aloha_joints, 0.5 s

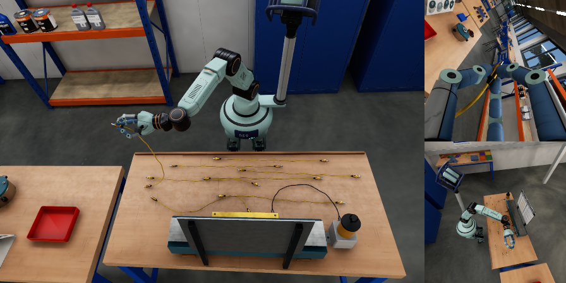R joints 30 21 75 93 -59 -19, 463 -512 495, 0 -99 -10, -87 -5 50, 9, tips 0 -13 146, 9 5 145, -12 7 146. Torso joints 280. Base. Camera 1204 -18 1310, -62 -11 -78, -6 99 -10
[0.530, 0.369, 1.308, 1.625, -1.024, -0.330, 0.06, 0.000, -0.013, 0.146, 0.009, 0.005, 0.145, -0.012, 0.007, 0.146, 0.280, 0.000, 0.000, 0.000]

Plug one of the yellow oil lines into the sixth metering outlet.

[0.415, 0.323, 1.498, 1.677, -1.103, -0.210, 0.00, 0.001, -0.010, 0.144, 0.007, 0.004, 0.144, -0.007, 0.003, 0.144, 0.280, 0.000, 0.000, 0.000]
